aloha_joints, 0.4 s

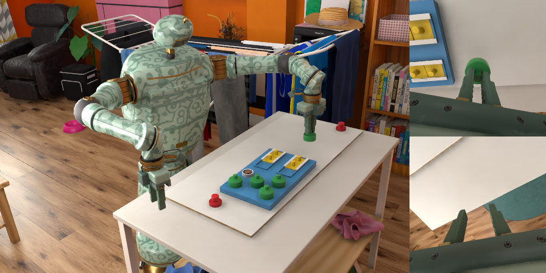R joints 118 43 -108 65 -110 103 -102, 643 -360 105, 0 0 -100, 100 -1 0, 41. L joints 111 50 -90 83 131 -115 71, 598 331 113, 0 0 -100, 0 100 0, 14. Torso joints 187. Base. Camera 1573 -765 786, -76 48 -43, 56 83 -6
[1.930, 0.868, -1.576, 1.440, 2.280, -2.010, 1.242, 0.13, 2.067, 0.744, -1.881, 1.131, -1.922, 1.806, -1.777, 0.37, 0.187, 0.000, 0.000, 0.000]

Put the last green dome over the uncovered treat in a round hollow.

[1.958, 0.674, -1.610, 1.483, 2.301, -1.967, 1.454, 0.00, 2.067, 0.745, -1.881, 1.132, -1.922, 1.806, -1.777, 0.37, 0.187, 0.000, 0.000, 0.000]
